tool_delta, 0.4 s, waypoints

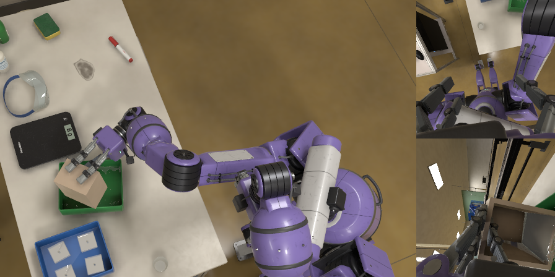R -228 1501 492, -69 7 -72, 12 99 -2, 9. L 242 1223 320, 0 100 0, -37 0 93, 128. Camera 1745, 10 92 38, 99 -11 0

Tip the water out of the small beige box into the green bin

R516499484520501516492 L499500500500500500500
